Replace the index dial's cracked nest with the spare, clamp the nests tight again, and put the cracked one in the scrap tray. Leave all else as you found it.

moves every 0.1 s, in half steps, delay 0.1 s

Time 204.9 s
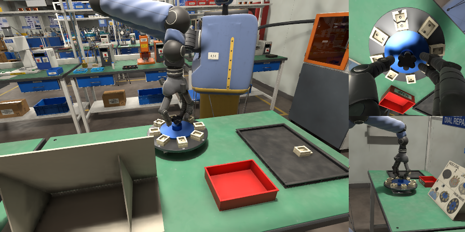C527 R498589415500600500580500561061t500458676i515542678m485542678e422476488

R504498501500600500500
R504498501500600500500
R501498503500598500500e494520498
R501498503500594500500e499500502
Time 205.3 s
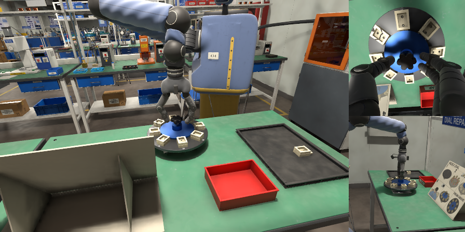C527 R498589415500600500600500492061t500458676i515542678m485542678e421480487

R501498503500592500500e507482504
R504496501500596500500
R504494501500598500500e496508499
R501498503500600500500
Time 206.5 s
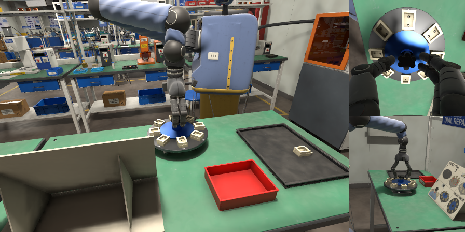C527 R498589415500600500516500401057t500460677i515540678m485540678e421481487

Rt500506500i500494500m500494500
Rt500506500i500494500m500494500
Rt500505500i500494500m500494500
Rt500506500i500494500m500494500
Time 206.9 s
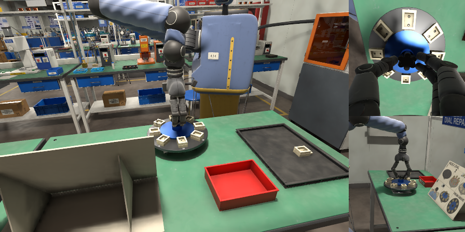C527 R498589415500600500516500401043t500467677i515533678m485533678e421479488

Rt500506500i500499500m500494500
Rt500505499i500496499m500496499
Rt500515495i500488496m500489496
Rt500524490i500479493m500481493
Rt500527489i500477493m500478493
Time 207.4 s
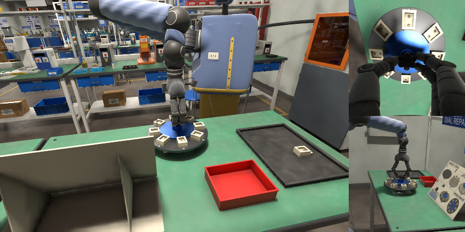C527 R498589415500600500516500401037t500471677i515530678m485530678e421479488

Rt500527489i500477493m500478493
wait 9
R502494501
hold
hold
hold
R502492501
R502492501500486500500
R502492501500460500500
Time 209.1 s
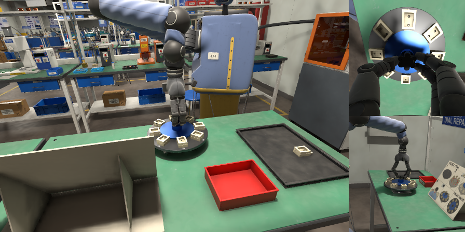C527 R498589415500600500517500401036t500471676i515529678m485529678e421479488

R502492501500440500500
R502492501500432500500
R502492501500432500500
R503494503500432500500
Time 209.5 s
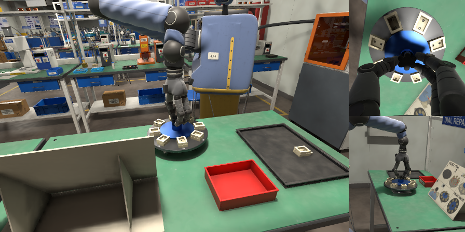C527 R498589415501600500556500417036t500471676i515529678m485529678e421479488

R503494503499434502500
R503494503499434502500
R504494501500434500500
R501494503500432500500
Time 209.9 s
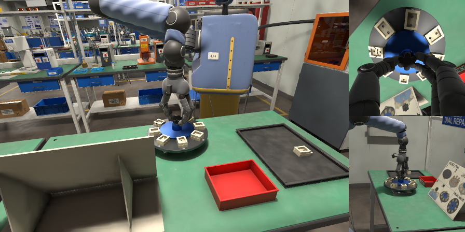C527 R498589415500600500588500453036t500471676i515529678m485529678e422478488

R501494503500434500500
R503492503500434500500
R503494503500434500500
R503494503499434502500
